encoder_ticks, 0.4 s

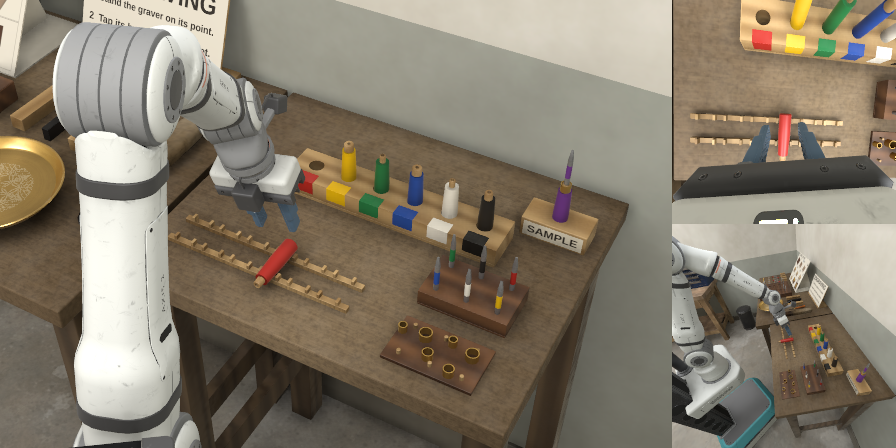R joints 17 12 123 -18 33 24, 486 -173 82, 16 -23 -96, -46 -88 13, 39. Torso joints 380. Base. Camera -566 -135 1039, 73 -8 -68, -12 -99 -1
2245,2189,3447,1842,2426,2320,39,380,0,0,2048

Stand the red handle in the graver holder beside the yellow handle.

2260,2150,3572,1767,2237,2500,39,380,0,0,2048
